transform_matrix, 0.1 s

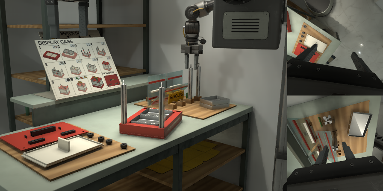R 394 -634 209, 0 0 -100, -95 32 0, 45. L 432 420 427, 0 0 -100, 0 100 0, 110. Base. Camera -50 1121 454, 37 -90 -22, -92 -38 0
right matrix: -0.318 -0.948 -0.001 0.394 -0.948 0.318 0.001 -0.634 -0.001 0.001 -1.000 0.209; gripper: 0.045
left matrix: -1.000 0.000 0.000 0.432 0.000 1.000 0.000 0.420 0.000 0.000 -1.000 0.427; gripper: 0.110
base: 0.000 0.000 0.000

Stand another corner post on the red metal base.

right matrix: -0.318 -0.948 0.003 0.393 -0.948 0.318 -0.001 -0.635 0.000 -0.003 -1.000 0.185
left matrix: -1.000 0.000 0.000 0.432 0.000 1.000 0.000 0.421 0.000 0.000 -1.000 0.427
